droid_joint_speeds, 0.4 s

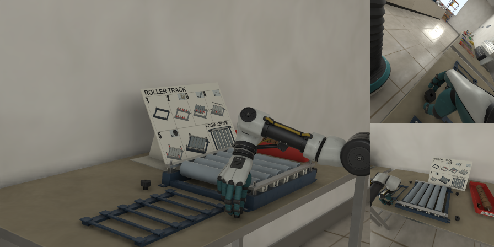R joints 34 3 71 41 -101 -80, 518 -155 26, 0 0 -100, 4 100 0, 37, tips 15 21 124, 24 73 125, 6 73 126, -10 40 66, -21 39 59. Torso joints 428. Base. Camera 90 1221 532, 39 -90 -19, -91 -40 5

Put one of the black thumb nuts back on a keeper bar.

[0.00, 0.00, 0.00, 0.00, 0.00, 0.00, 0.87, 0.000, 0.011, 0.000, 0.000, -0.015, 0.000, 0.002, -0.017, 0.000, 0.000, 0.000, 0.000, 0.000, 0.000, 0.000, 0.000, 0.000, 0.000, 0.000]
